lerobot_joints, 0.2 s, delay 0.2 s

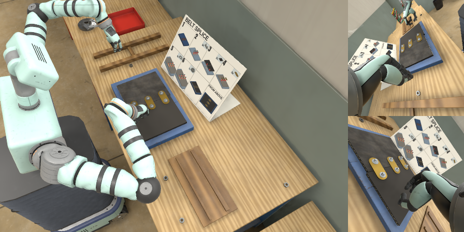R joints 77 61 -44 139 99 -115 107, 439 -111 947, 1 0 -100, 95 31 1, 4, tips 14 27 91, 15 52 92, 5 36 62. L joints 72 96 -42 112 144 -78 -7, 471 271 1004, -1 1 -100, -42 91 1, 0, tips 11 -40 102, 18 -37 104, 3 -41 105. Torso joints 159. Base. Camera 290 -717 1887, 25 50 -83, 90 -44 0
{"right_j1.pos": 77.0, "right_j2.pos": 60.7, "right_j3.pos": -43.6, "right_j4.pos": 138.7, "right_j5.pos": 98.9, "right_j6.pos": -114.8, "right_j7.pos": 107.4, "right_grip.pos": 5, "right_thumb_x.pos": 14.4, "right_thumb_y.pos": 27.3, "right_thumb_z.pos": 90.7, "right_index_x.pos": 15.1, "right_index_y.pos": 51.8, "right_index_z.pos": 91.9, "right_middle_x.pos": 5.0, "right_middle_y.pos": 36.0, "right_middle_z.pos": 62.2, "left_j1.pos": 72.3, "left_j2.pos": 95.6, "left_j3.pos": -41.8, "left_j4.pos": 111.9, "left_j5.pos": 144.2, "left_j6.pos": -78.3, "left_j7.pos": -6.7, "left_grip.pos": 0, "left_thumb_x.pos": 10.6, "left_thumb_y.pos": -39.5, "left_thumb_z.pos": 102.4, "left_index_x.pos": 17.8, "left_index_y.pos": -37.0, "left_index_z.pos": 103.7, "left_middle_x.pos": 3.0, "left_middle_y.pos": -41.1, "left_middle_z.pos": 105.0, "t1.pos": 158.9, "forward.pos": 0.0, "left.pos": 0.0, "turn_left.pos": 0.0}

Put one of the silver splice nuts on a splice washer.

{"right_j1.pos": 50.6, "right_j2.pos": 78.6, "right_j3.pos": -18.2, "right_j4.pos": 141.5, "right_j5.pos": 101.6, "right_j6.pos": -95.5, "right_j7.pos": 74.3, "right_grip.pos": 5, "right_thumb_x.pos": 14.3, "right_thumb_y.pos": 27.6, "right_thumb_z.pos": 90.0, "right_index_x.pos": 15.1, "right_index_y.pos": 51.8, "right_index_z.pos": 91.9, "right_middle_x.pos": 4.7, "right_middle_y.pos": 36.4, "right_middle_z.pos": 62.1, "left_j1.pos": 71.8, "left_j2.pos": 95.2, "left_j3.pos": -42.1, "left_j4.pos": 111.8, "left_j5.pos": 143.6, "left_j6.pos": -78.0, "left_j7.pos": -7.0, "left_grip.pos": 0, "left_thumb_x.pos": 14.4, "left_thumb_y.pos": -47.0, "left_thumb_z.pos": 99.4, "left_index_x.pos": 17.0, "left_index_y.pos": -33.3, "left_index_z.pos": 101.9, "left_middle_x.pos": 3.6, "left_middle_y.pos": -37.2, "left_middle_z.pos": 103.0, "t1.pos": 161.9, "forward.pos": 0.0, "left.pos": 0.0, "turn_left.pos": 0.0}
